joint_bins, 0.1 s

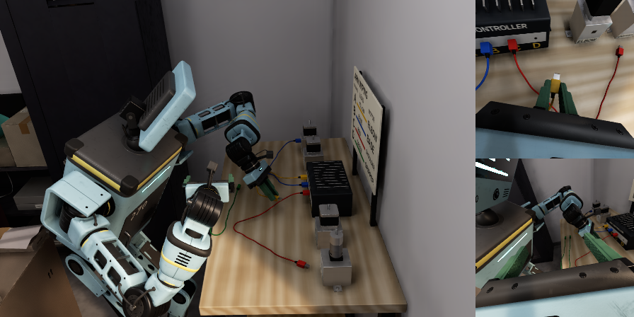R joints 89 21 -20 104 -55 88 -29, 415 -67 314, -42 89 -19, 91 41 -4, 110. L joints 137 56 -107 134 -121 73 81, 498 218 90, 59 -3 -81, -6 -100 0, 17. Torso joints 366. Base. Camera 950 -966 938, -39 79 -48, 91 40 -8

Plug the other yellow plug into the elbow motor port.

129 128 128 128 128 128 129 255 128 106 129 111 132 135 143 0 126 128 128 128
